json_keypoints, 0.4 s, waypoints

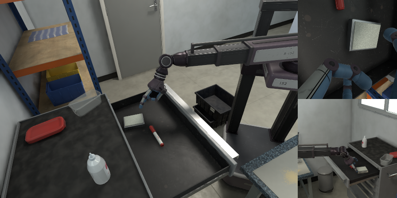R 421 -697 84, 48 -26 -84, 9 -94 34, 99, tips 0 27 99, 63 36 147, -62 36 147. Camera 1066 -394 695, -71 -33 -62, -35 93 -10
{"arm": {"points": [363.3, -666.1, 184.3, 415.7, -641.3, 63.7, 426.0, -752.4, 103.6], "thumb": [0.0, 27.4, 98.6], "index": [62.9, 36.1, 146.8], "middle": [-62.3, 36.0, 147.1]}}

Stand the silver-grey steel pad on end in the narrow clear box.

{"arm": {"points": [452.7, -690.8, 171.7, 445.5, -677.8, 38.7, 502.7, -773.7, 79.2], "thumb": [0.0, 27.9, 100.5], "index": [63.0, 36.3, 146.8], "middle": [-62.3, 36.1, 147.1]}}
